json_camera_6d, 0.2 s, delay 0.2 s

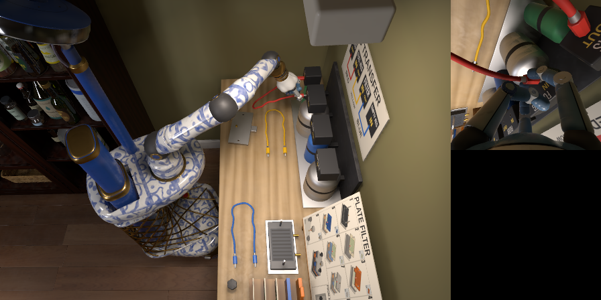R 316 -239 1467, 56 43 71, 83 -26 -49, 22, tips 0 28 101, 13 4 142, -14 5 142. Base. Camera 2154, -7 -50 -86
{"arm": {"position": [0.316, -0.239, 1.467], "rotation": [0.023, -0.865, 0.501, 0.828, -0.264, -0.494], "gripper": 0.022, "thumb": [0.000, 0.028, 0.101], "index": [0.013, 0.004, 0.142], "middle": [-0.014, 0.005, 0.142]}, "base": [0.000, 0.000, 0.000]}

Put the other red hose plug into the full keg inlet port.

{"arm": {"position": [0.329, -0.239, 1.466], "rotation": [0.023, -0.865, 0.501, 0.827, -0.265, -0.495], "gripper": 0.006, "thumb": [0.000, 0.028, 0.101], "index": [0.001, 0.003, 0.137], "middle": [-0.001, 0.003, 0.136]}, "base": [0.000, 0.000, 0.000]}
